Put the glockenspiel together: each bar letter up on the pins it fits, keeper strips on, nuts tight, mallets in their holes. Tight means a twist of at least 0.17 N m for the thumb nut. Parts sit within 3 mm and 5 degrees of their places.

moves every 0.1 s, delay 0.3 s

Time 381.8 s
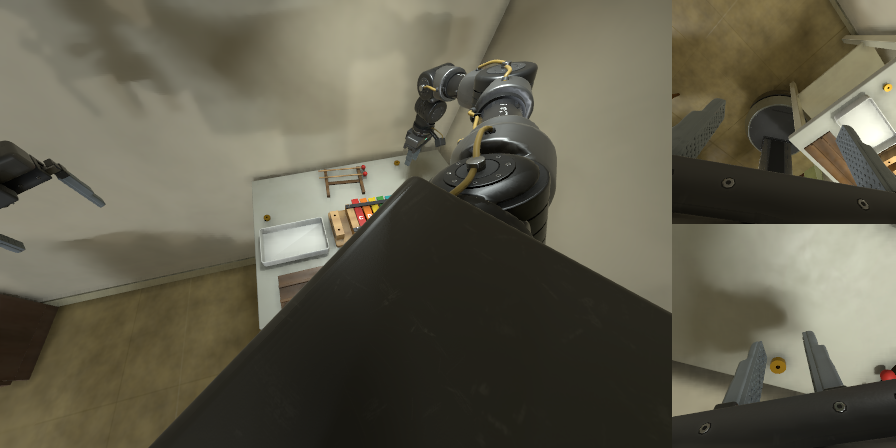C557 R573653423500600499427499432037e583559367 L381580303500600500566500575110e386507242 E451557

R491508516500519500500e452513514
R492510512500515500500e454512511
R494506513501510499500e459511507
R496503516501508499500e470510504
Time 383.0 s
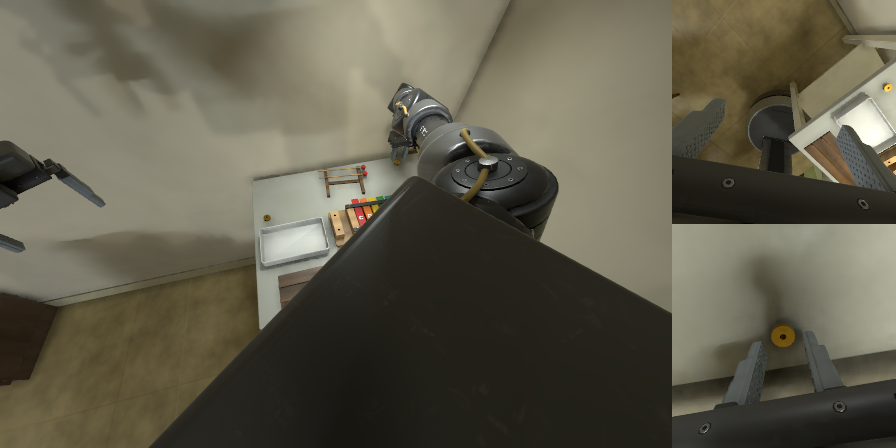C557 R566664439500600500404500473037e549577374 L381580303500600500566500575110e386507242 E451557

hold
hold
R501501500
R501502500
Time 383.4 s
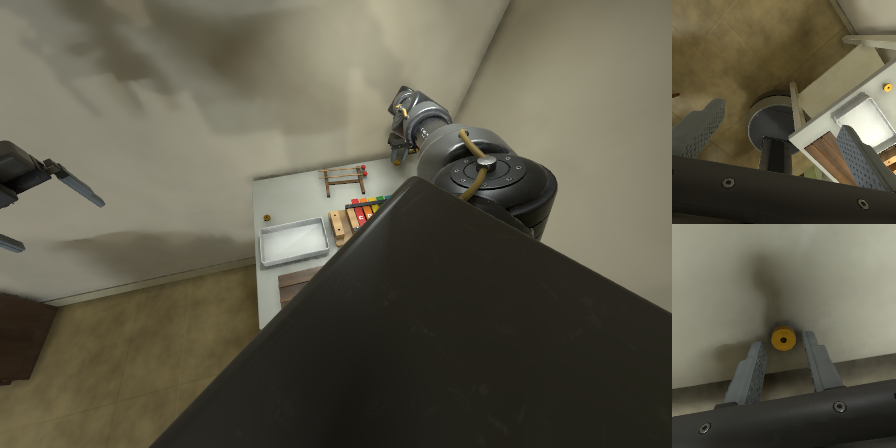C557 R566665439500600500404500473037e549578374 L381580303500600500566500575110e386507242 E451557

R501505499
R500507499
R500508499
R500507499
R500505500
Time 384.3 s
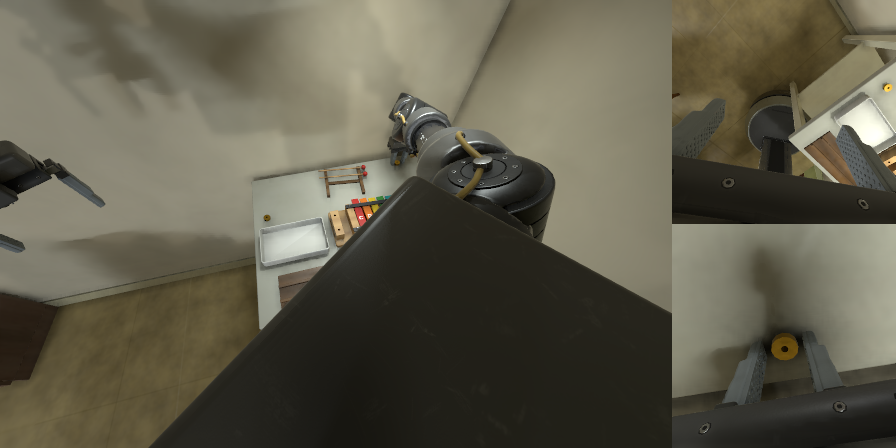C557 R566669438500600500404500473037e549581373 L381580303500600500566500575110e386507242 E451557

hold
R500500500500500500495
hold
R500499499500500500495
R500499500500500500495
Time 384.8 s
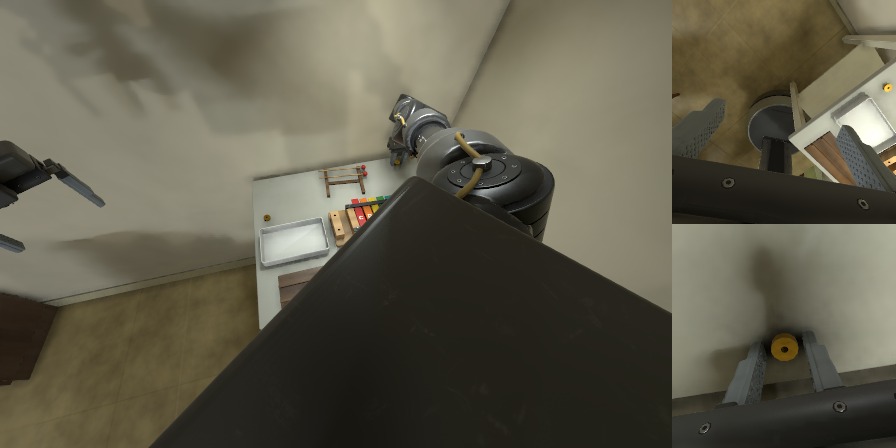C557 R566670438500600500404500473037e549582373 L381580303500600500566500575110e386507242 E451557

hold
R500500500500500500495
hold
hold
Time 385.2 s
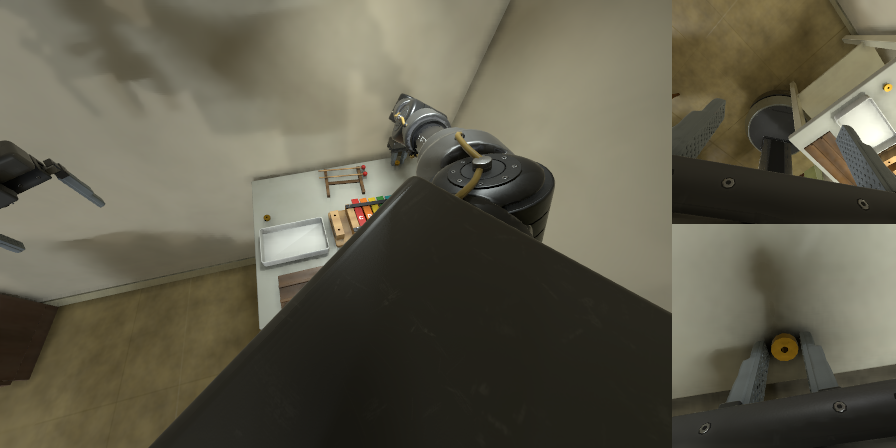C557 R566670438500600500404500473032e549581373 L381580303500600500566500575110e386507242 E451557

R500500499500500500495
hold
R500500500500500500495
R500500500
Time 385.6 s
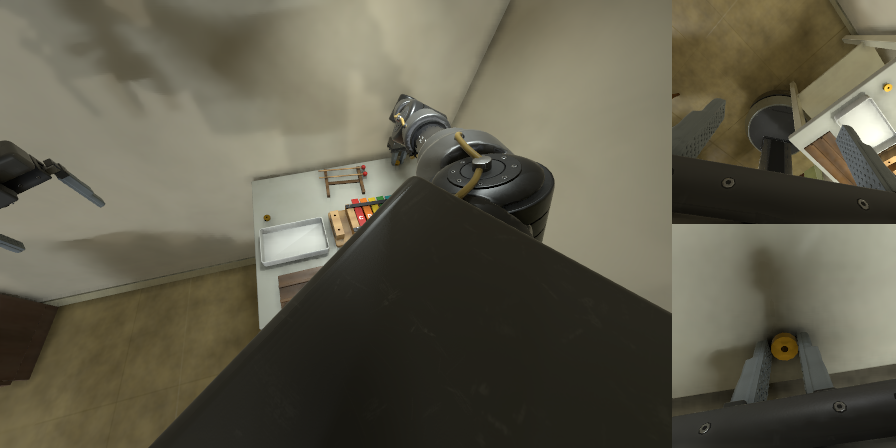C557 R566670438500600500404500473027e549582373 L381580303500600500566500575110e386507242 E451557

R500500500500500500495
R500500500500500500504
hold
hold
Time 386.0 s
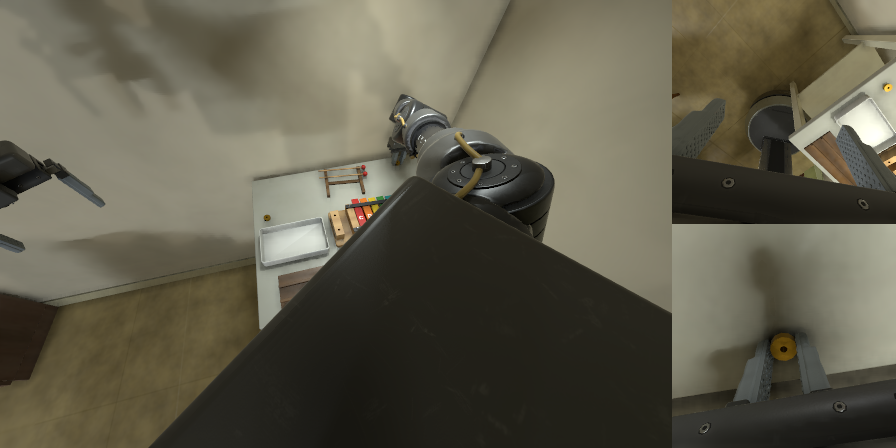C557 R566670438500600500404500473024e549582373 L381580303500600500566500575110e386507242 E451557

hold
R500499499e502494502
R500498499e502492503
R500497500e502494502
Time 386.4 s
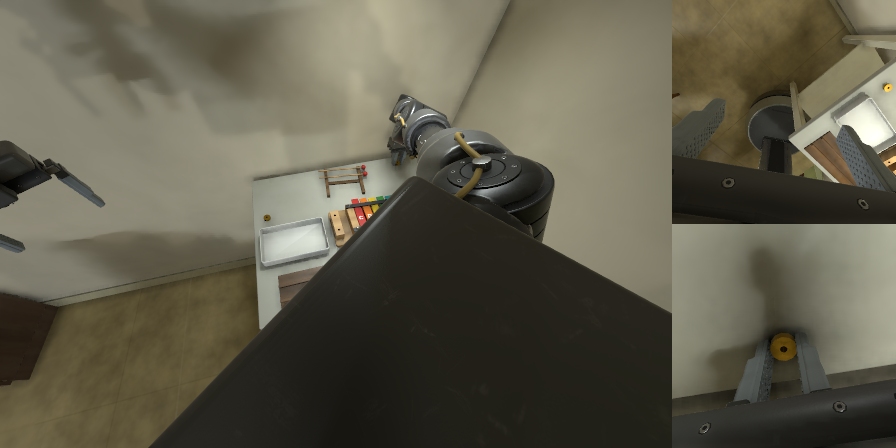C557 R566670438500600500404500473024e549582373 L381580303500600500566500575110e386507242 E451557

R500496501
R501495500
R501495499
R500495499
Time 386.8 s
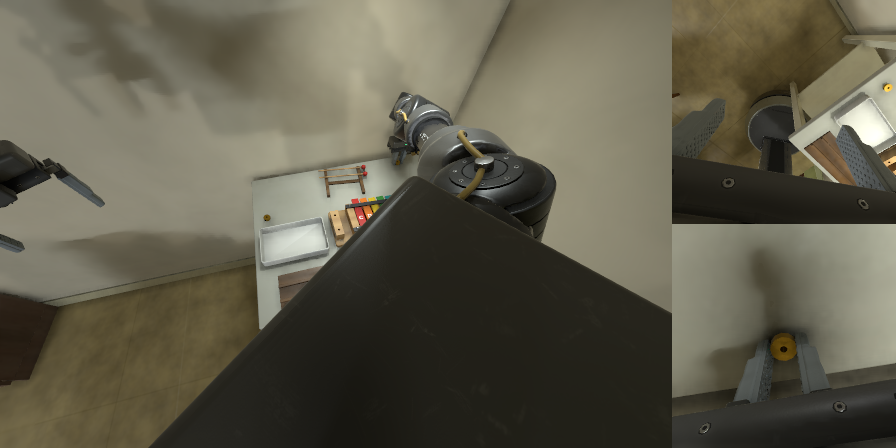C557 R566669438500600500404500473024e550580373 L381580303500600500566500575110e386507242 E451557

R499494500
R499494500
R499493499
R500492499
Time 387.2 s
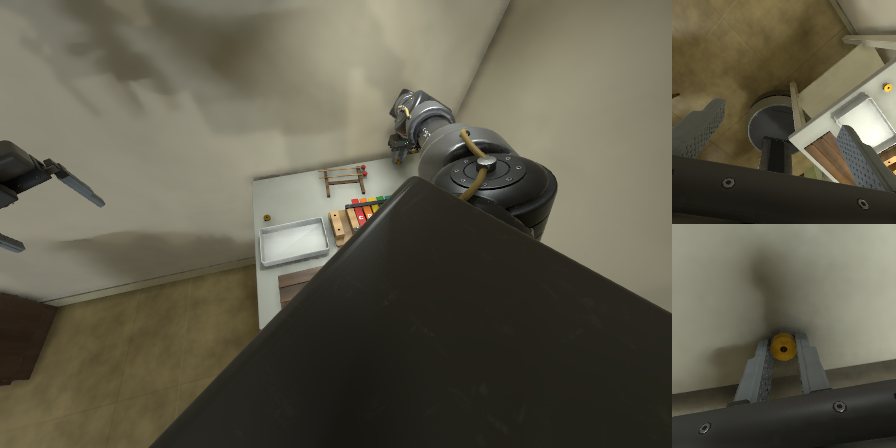C557 R566667438500600500404500473024e550577374 L381580303500600500566500575110e386507242 E451557

R501489496500499499500
R501486491500497499500
R498484487499492500500
R496484485499486500500
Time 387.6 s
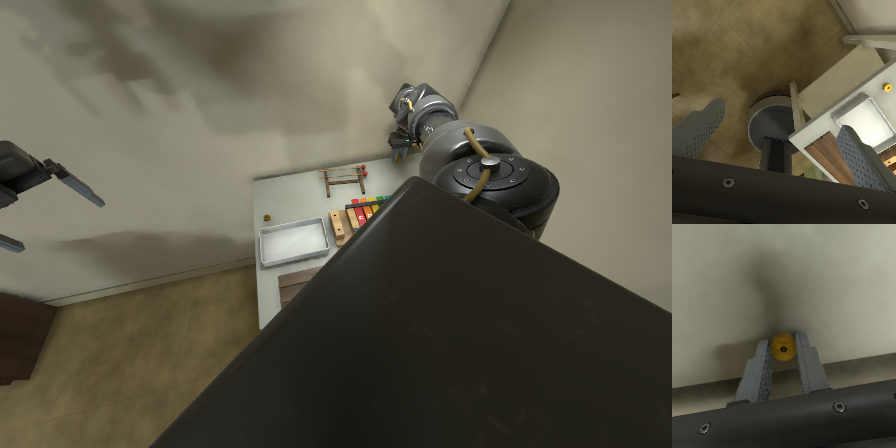C557 R566665438500600500404500473024e551574375 L381580303500600500566500575110e386507242 E451557

R493486483499480500500
R491488481499476500500
R489488480499472500500
R488488480500470500500
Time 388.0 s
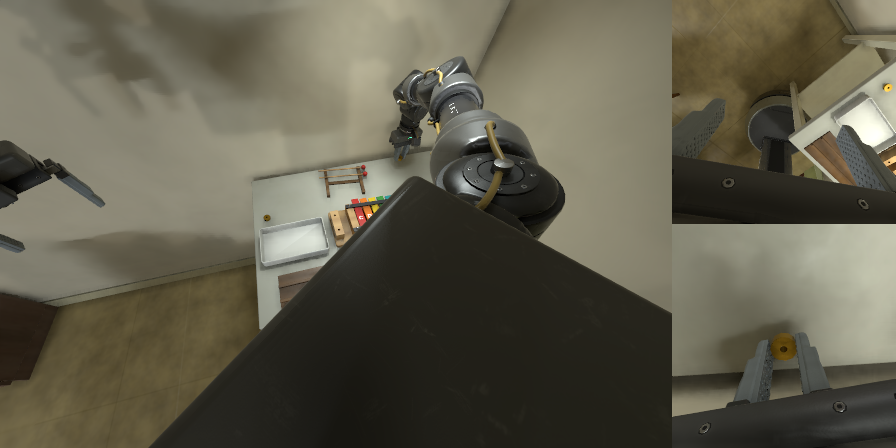C557 R565658433501600500409501459024e560563376 L381580303500600500566500575110e386507242 E451557

R488488479500469500500
R488488479499469500500
R489489481499469501500
R488490482499469501500
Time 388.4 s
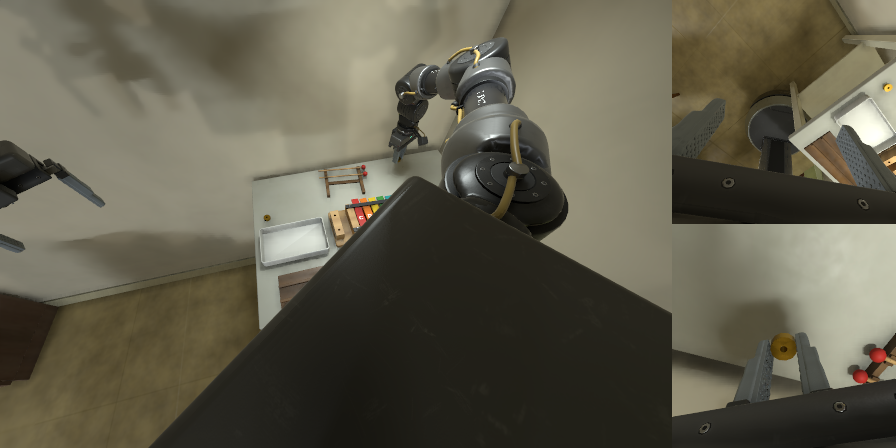C557 R561654425501600500432501427024e572554373 L381580303500600500566500575110e386507242 E451557

R487493483500469500500
R486495483500469500500
R485496484499469500500
R486496485499469500500
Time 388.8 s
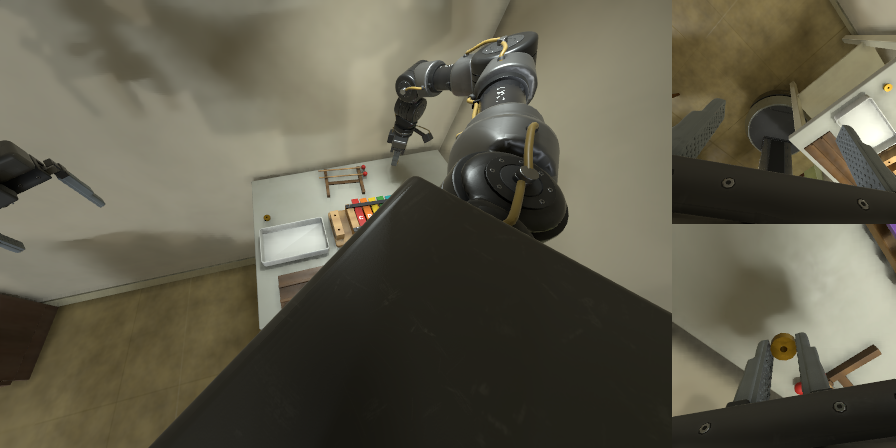C557 R556649418500600500471500404024e580550370 L381580303500600500566500575110e386507242 E451557

R486496485500470500500
R486497485500470500500
R486497485499469500500
R486496485499469500500
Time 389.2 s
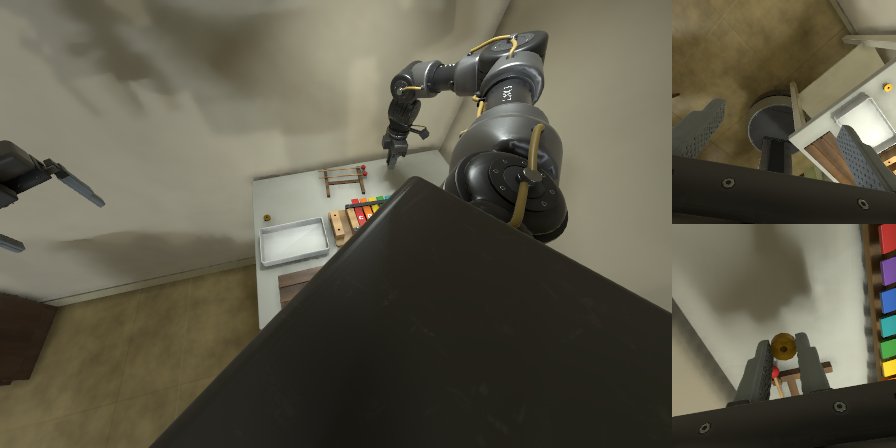C557 R550648411501600500515500401024e582549369 L381580303500600500566500575110e386507242 E451557

R486497485500469500500
R486497484500469501500
R485497484499469501500
R486497485499469500500
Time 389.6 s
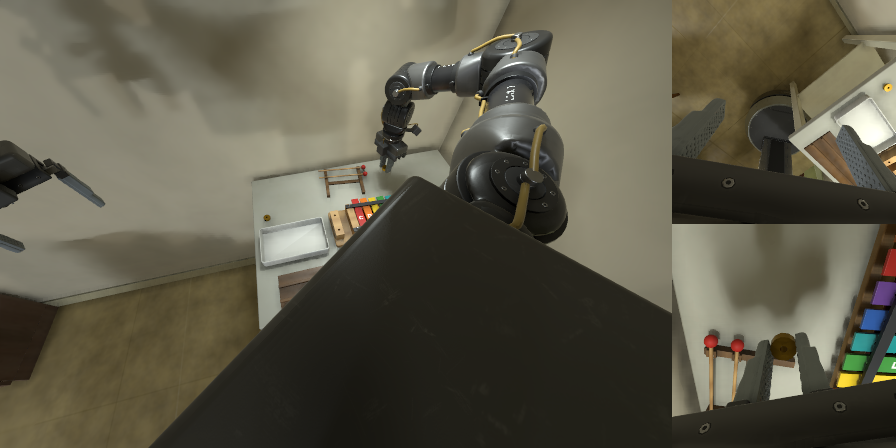C557 R545647406501600500551499414024e583549369 L381580303500600500566500575110e386507242 E451557

R486497486500469500500
R486497486500469500500
R486497486500469500500
R486498485500470500500
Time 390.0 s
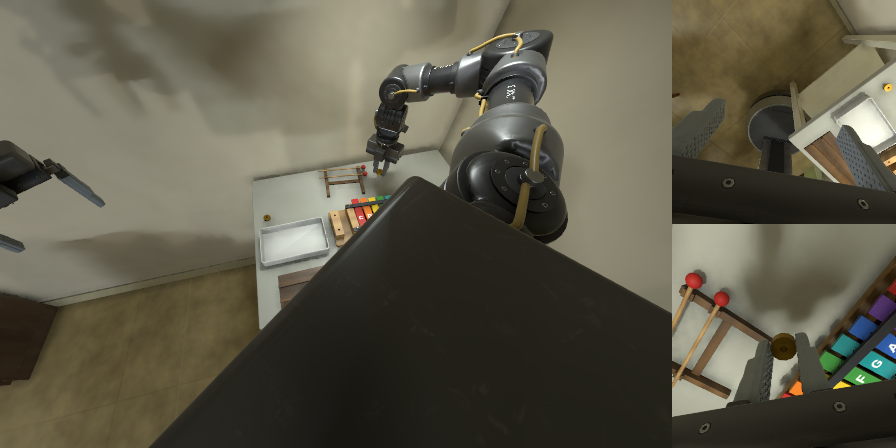C557 R538646399501600500586499450024e583549369 L381580303500600500566500575110e386507242 E451557

R487500484500469500500
R487502485499470500500e493497503
R487502485499469501500e493496504
R487501486500469501500
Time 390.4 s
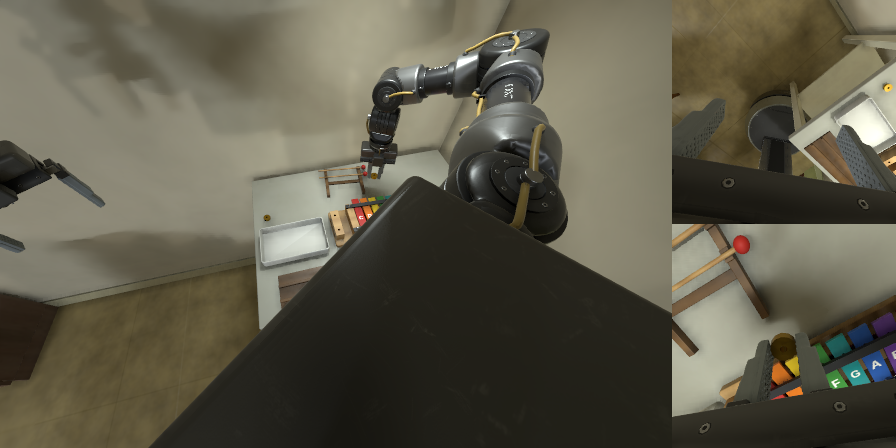C557 R532645393501600500600499492024e581548369 L381580303500600500566500575110e386507242 E451557

R487501485500469500500
R486501485500470500500
R486501485499470500500
R486501485499469500500
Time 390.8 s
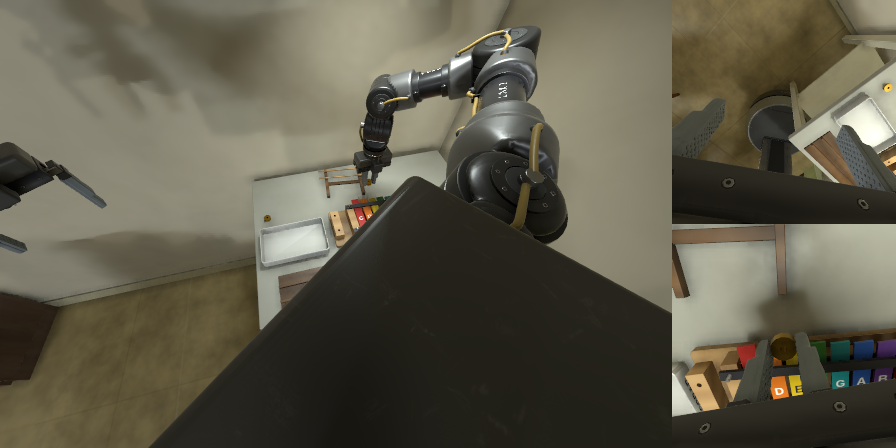C557 R527646387500600500593500536024e578548371 L381581303500600500566500575110e386508242 E451557

R487502485500469500500
R488502485500470501500
R488502484500470501500
R487502485500469500500
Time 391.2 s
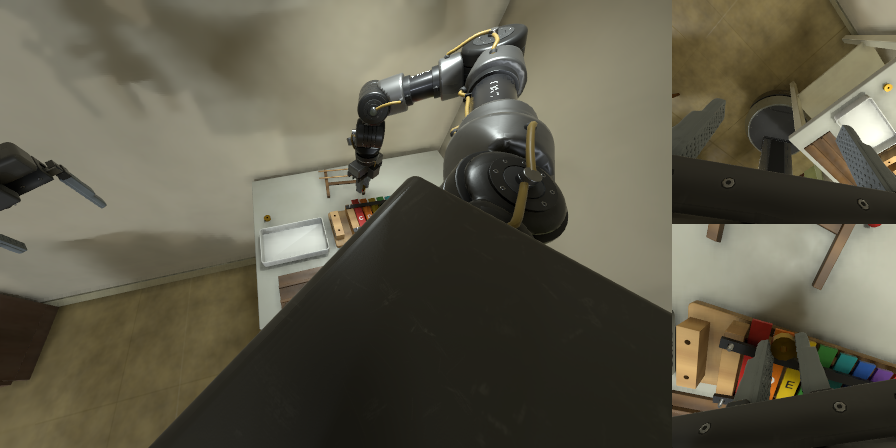C557 R521647381501600500569500573024e574548373 L381581303500600500566500575110e386508242 E451557

R488502486500471500500
R488502487499474500500
R490502489499477500500
R492502490500480500500
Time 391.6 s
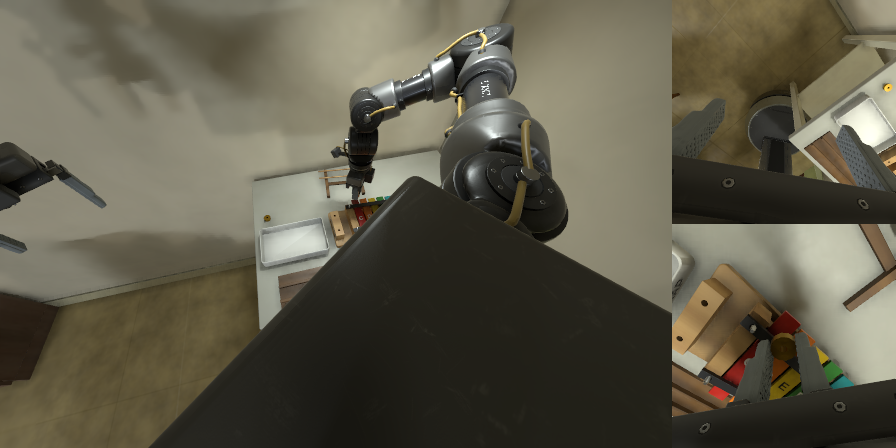C557 R516648374500600500531500595024e569549374 L381581303500600500566500575110e386508242 E451557

R494502492500484500500
R495502494500488500500
R496503497500493500500
R498503498
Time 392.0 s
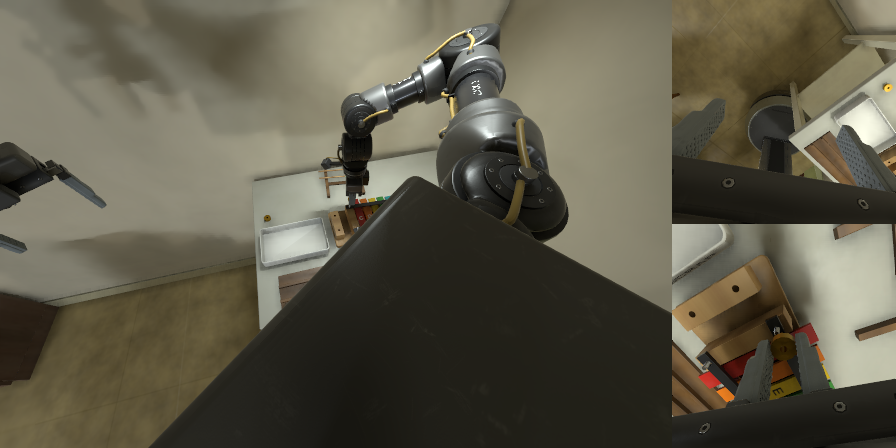C557 R512649370500600500499500600024e565549376 L381581303500600500566500575110e386508242 E451557

R500503499
R500502500
R500502501
hold
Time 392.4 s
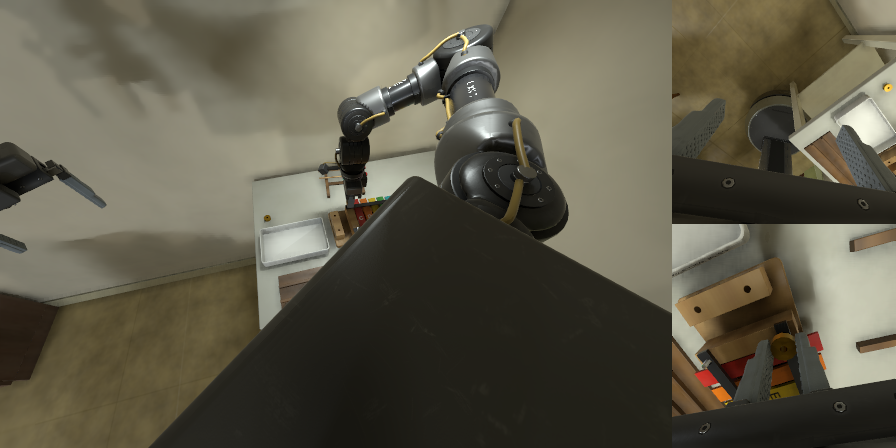C557 R511650369501600500490500600024e563550376 L381581303500600500566500575110e386508242 E451557

R500502500
hold
R501501499
hold
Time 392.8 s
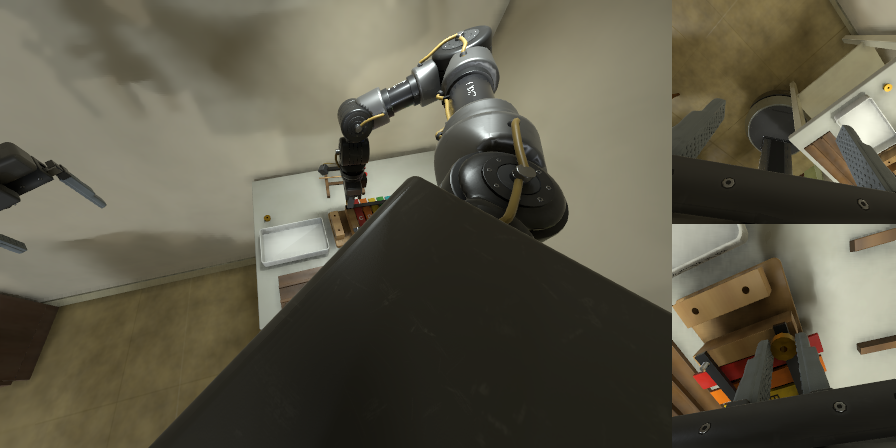C557 R511651369501600500491500600024e562550377 L381581303500600500566500575110e386508242 E451557

hold
R500500500
hold
hold
hold
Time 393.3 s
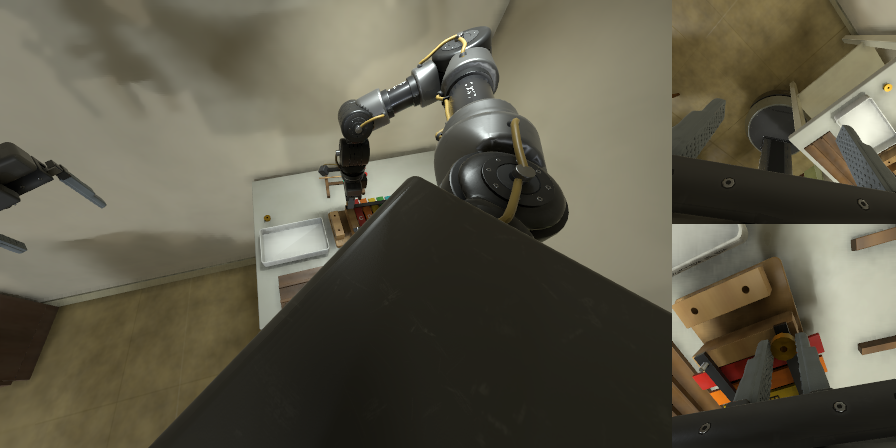C557 R511652369501600500491500600024e562550377 L381581303500600500566500575110e386508242 E451557

hold
R499500499
R499501499
hold
R500501500
R500502500
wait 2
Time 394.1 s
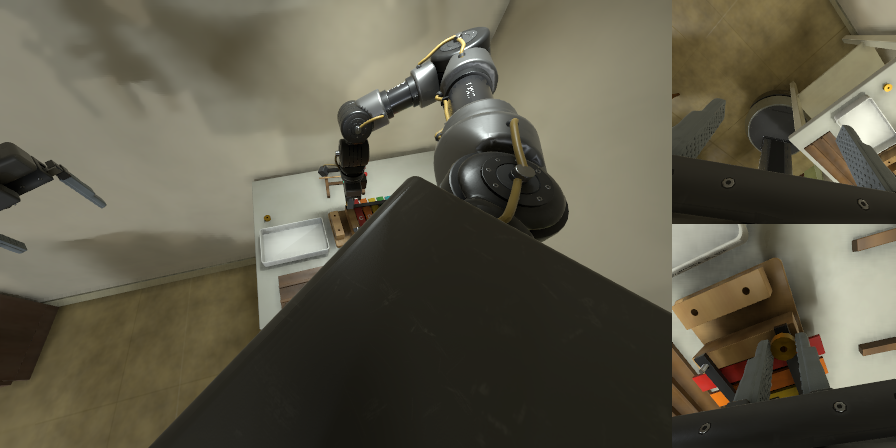C557 R511652369501600500491500600024e562551377 L381581303500600500566500575110e386508242 E451557

R501503501
hold
R500503500
R499502500
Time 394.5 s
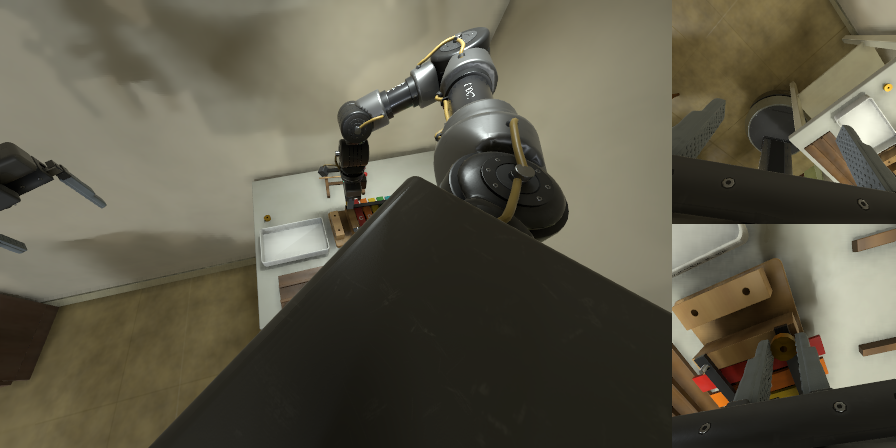C557 R511652369501600500491500600023e562551377 L381581303500600500566500575110e386508242 E451557

hold
R500501500
hold
hold
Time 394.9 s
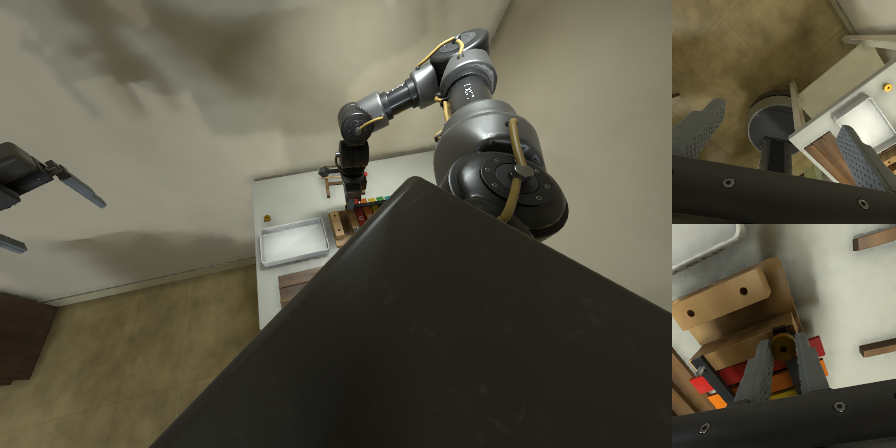C557 R511653369501600500491500600023e562551376 L381581303500600500566500575110e386508242 E451557

hold
R500502500500503500500
R500502500500520500500
R500502500500539500500e499501500
R500502500500550500500e498501500
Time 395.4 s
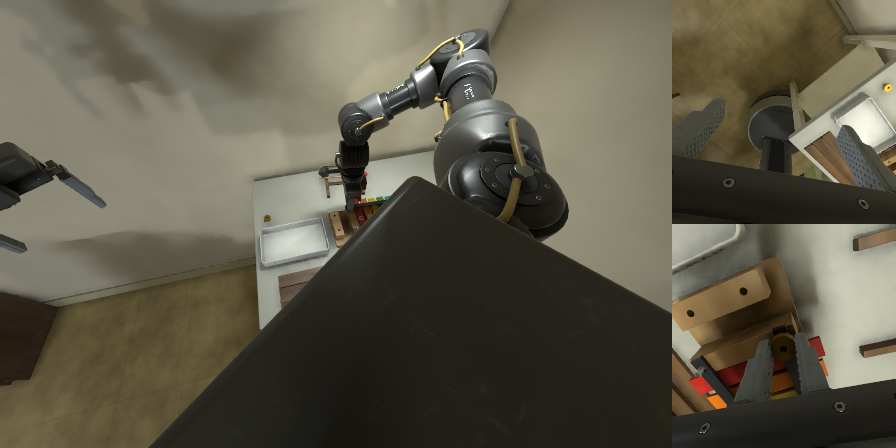C557 R511653369500600500491500600023e562551377 L381581303500600500566500575110e386508242 E451557

R499502499500552500500e498502500
R499502499500552500500e499503500
R499501499500552500500e499502500
R499501499500552500500
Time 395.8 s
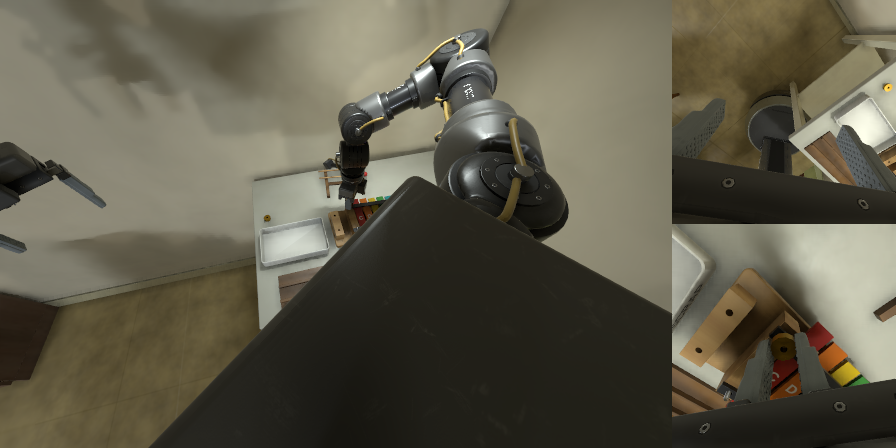C557 R511653369500600500543500590023e562551377 L381581303500600500566500575110e386507242 E451557

R499501499500552500500
R499501499500552500500
R499501500500552500500
R499501500500552500500e498501500
